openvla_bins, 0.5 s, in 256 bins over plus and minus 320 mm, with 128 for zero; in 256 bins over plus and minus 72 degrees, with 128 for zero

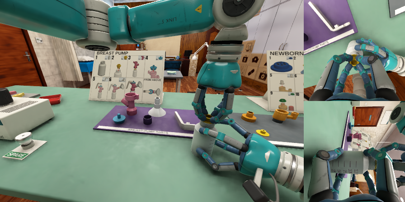R 145 90 306, -69 -23 68, 48 -85 20, 65, tips 0 -43 123, 37 0 123, 0 36 123, -42 0 123. L 140 34 287, 0 92 40, 97 -10 23, 16, tips 0 13 123, 14 0 122, 0 -16 123, -15 0 123. Base. Head 36 23. Camera 257, 0 -92 -39

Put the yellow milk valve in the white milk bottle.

128 128 128 128 127 127 102 128 128 128 128 128 128 128 128 128 128 128 128 128 128 128 128 128 128 56 128 136 131 138 127 132 127 120 131 119 127 132 128 128 128 128 128
